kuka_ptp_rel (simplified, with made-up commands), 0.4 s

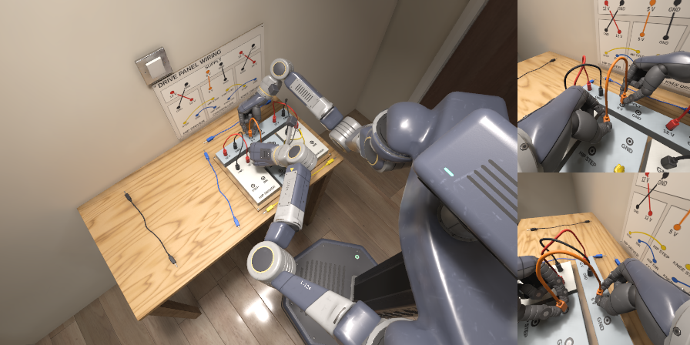R joints 68 43 -36 72 70 -93 -23, 472 -398 76, -11 53 -84, 98 17 -2, 0, tips 15 36 124, 16 56 126, 7 45 63, -10 43 56, -22 42 51. L joints -35 63 -75 60 11 -70 123, 416 -338 75, 12 -56 -82, -99 -17 -2, 0, tips 16 -37 123, 16 -57 125, 7 -45 63, -10 -43 56, -22 -42 51. Torso joints 552. Base. Camera 291 195 957, 12 -44 -89, -98 -20 -3

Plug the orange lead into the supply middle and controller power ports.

R: PTP_REL {A1 0.15, A2 -1.38, A3 -0.20, A4 -1.41, A5 -0.75, A6 1.12, A7 -2.23}
R: SET_thumb({thumb_x 1.8, thumb_y 11.5, thumb_z -8.0})
R: SET_index({index_x 2.9, index_y -12.0, index_z -9.5})
L: PTP_REL {A1 -0.45, A2 -1.77, A3 -0.39, A4 -1.78, A5 -1.56, A6 2.04, A7 1.10}
